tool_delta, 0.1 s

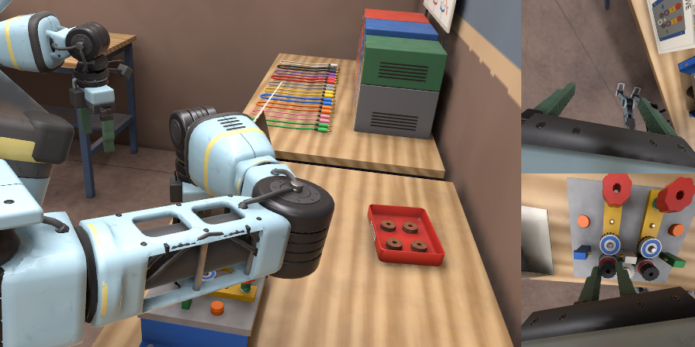R -89 523 782, 0 100 0, 15 0 -99, 27. L -334 447 1033, 0 100 0, 62 0 -78, 110. Base. Camera 654, 2 45 89, 100 -6 0

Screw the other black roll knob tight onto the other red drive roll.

R499500500500500552473 L500500500 B500500500
